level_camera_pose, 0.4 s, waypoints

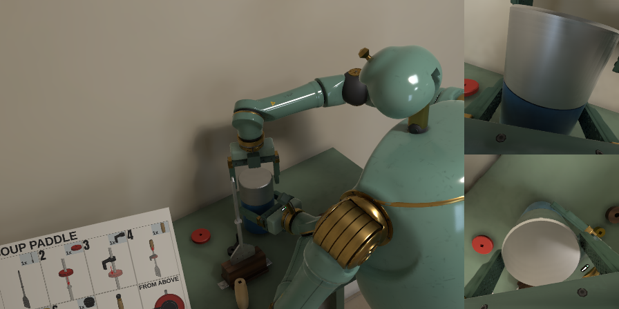R -49 1070 1340, 0 100 0, 100 0 8, 102. L -53 1146 1343, -69 8 72, 72 0 69, 91. Base. Camera 1223, -6 59 81, 99 10 0
R488767585500600500600500508102 L487786586431508572572500569091 B500500500

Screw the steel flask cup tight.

R488767585500600500575500566102 L487786586431508572572500569072
